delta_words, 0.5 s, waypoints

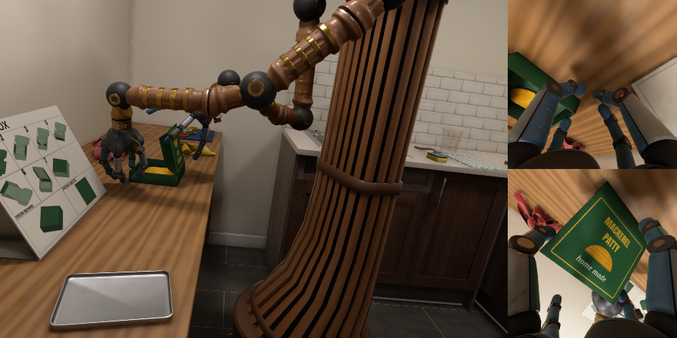R -262 284 1317, -65 76 -1, 2 0 -100, 172, tips 0 -98 180, 115 0 177, 0 93 179, -117 0 176. L -388 414 1168, -1 97 23, 2 23 -97, 79, tips 0 15 180, 30 0 179, -2 -84 180, -30 0 179. Camera 1297, 4 28 96, 99 -13 0

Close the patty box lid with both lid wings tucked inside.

R left 30 down 14 tipright 9 close 15t500511502i500500500m501481502r501500501 L right 1 down 3 tipnear 1 close 4t500500500i499500500m499504500r500500500
